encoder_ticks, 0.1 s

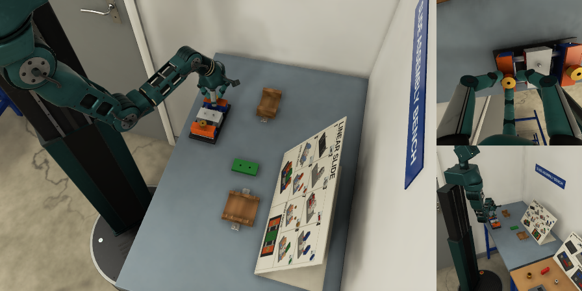R joints -102 18 84 -9 -62 -167, -6 464 73, 0 0 -100, 0 -100 0, 29, tips 0 -22 153, 20 12 153, -20 12 153. Torso joints 844. Base. Camera 791 78 1128, -49 23 -84, 51 86 -6
884,2251,3003,1949,1338,152,29,0,-22,153,20,12,153,-20,12,153,844,0,0,2048

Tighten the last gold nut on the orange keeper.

879,2251,3003,1927,1334,186,22,0,-19,153,17,10,152,-17,10,152,844,0,0,2048
